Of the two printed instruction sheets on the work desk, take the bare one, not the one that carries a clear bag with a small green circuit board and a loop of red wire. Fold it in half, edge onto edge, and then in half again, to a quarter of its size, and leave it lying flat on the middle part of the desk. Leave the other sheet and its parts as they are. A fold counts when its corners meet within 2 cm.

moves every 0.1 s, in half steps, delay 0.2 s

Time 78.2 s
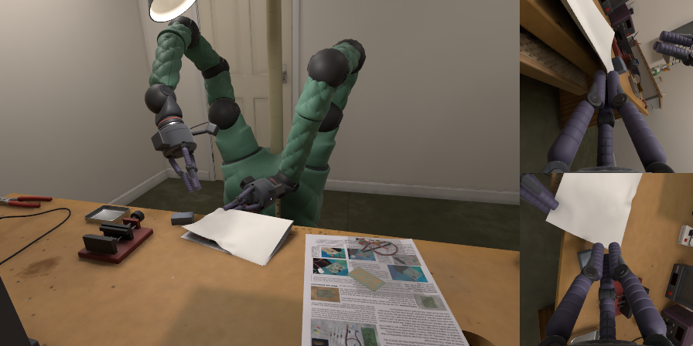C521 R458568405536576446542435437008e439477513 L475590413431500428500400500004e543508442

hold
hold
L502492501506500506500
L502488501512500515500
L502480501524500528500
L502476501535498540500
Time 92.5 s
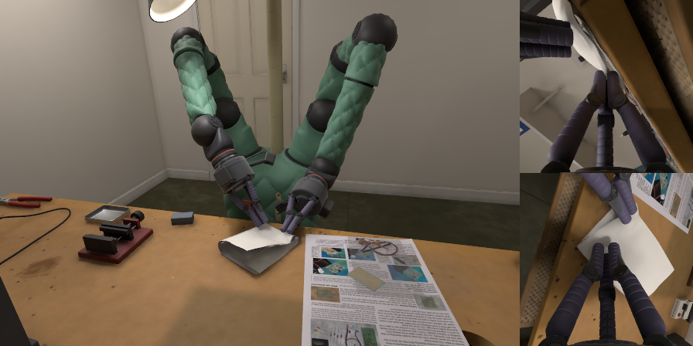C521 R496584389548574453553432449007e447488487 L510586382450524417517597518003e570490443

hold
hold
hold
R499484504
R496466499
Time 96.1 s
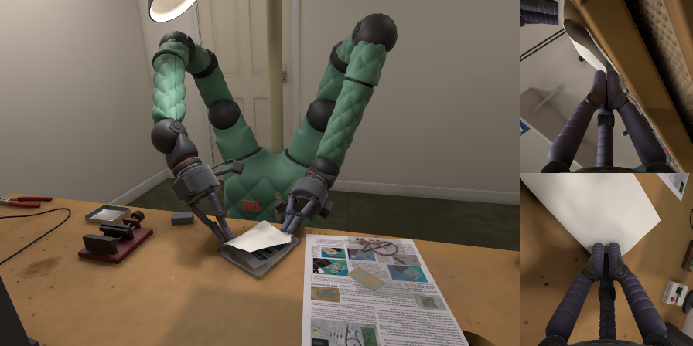C521 R478583373549574453553432449007e441492475 L510586382450524417517597518003e570490443

hold
hold
R501500503
hold
hold
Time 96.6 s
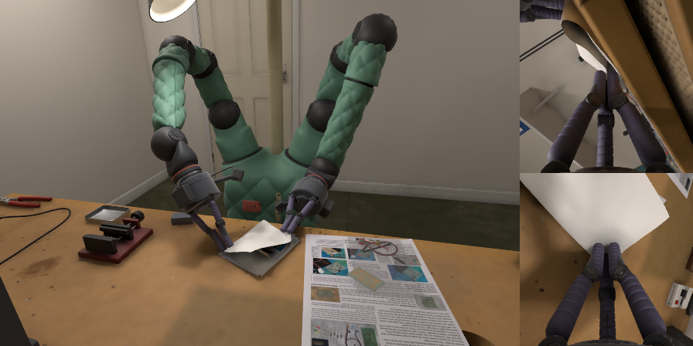C521 R478586371548574453553432449007e442494474 L511586382450524417517597518003e570490443

hold
R502480501
R503466499500498500500
R505472498500496500500
R506494496500494500500
R505516498
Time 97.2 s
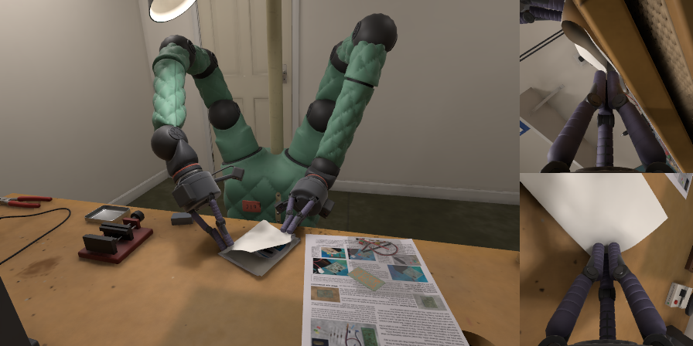C521 R479585371548574453553432449007e442493474 L511586382450524417517597518003e570490443

R503522497
R502516501
R502506501
R501486503
R506470508
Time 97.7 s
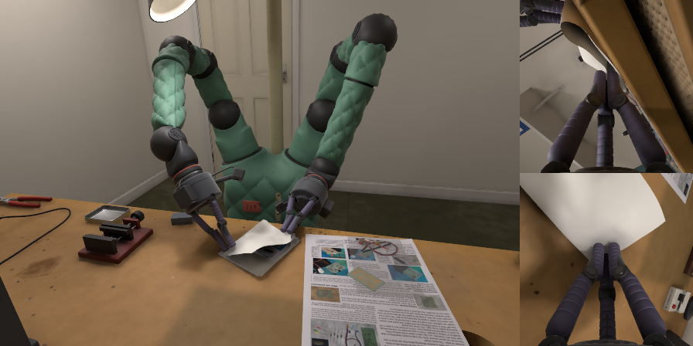C521 R479586370550574454555432450007e442495473 L511586382450524417517597518003e570490443

R524464529
R542472549
R542496549
R529518533 L499496502
R512528515 L500492500
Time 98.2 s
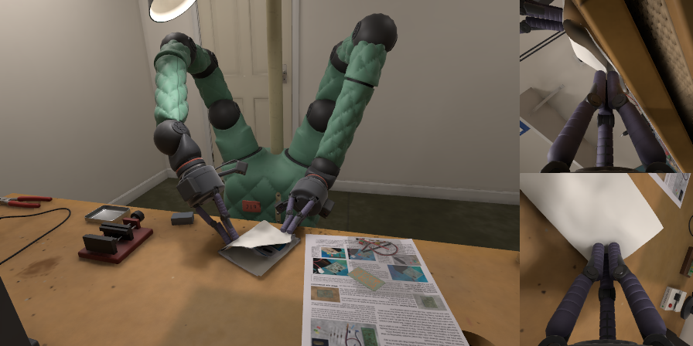C521 R481583372550574454555432450007e443491476 L511586382450524417517597518003e570490443

R505524504 L500488500502500501510
R501514503 L499482502500500500506
L499480502500500500515
hold
L500488500
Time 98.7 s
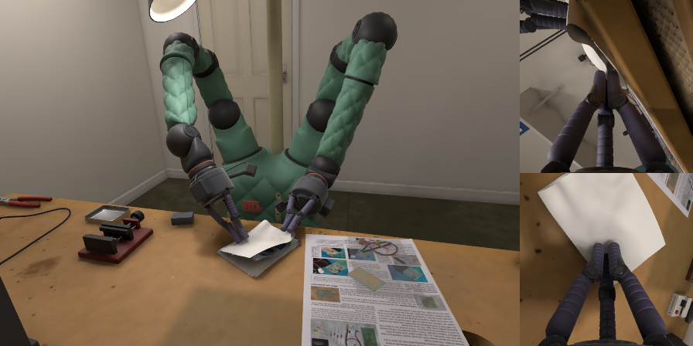C521 R486586377550574454555432450007e444492477 L511586382450524417517597518003e570489444

hold
hold
hold
hold
hold
